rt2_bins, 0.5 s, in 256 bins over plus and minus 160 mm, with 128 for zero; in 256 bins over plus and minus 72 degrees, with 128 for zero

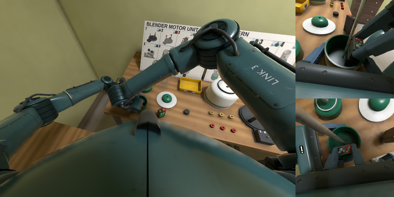R 413 58 64, 43 -19 -88, -41 -91 0, 35. L 434 47 27, -38 -84 -38, -91 41 0, 91. Base. Head 0 55. Camera 101 0 550, 57 0 -82, 0 -100 0

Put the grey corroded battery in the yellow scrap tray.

0 128 128 133 128 128 128 255 128 128 128 128 128 128 66 128 128 128 128 128
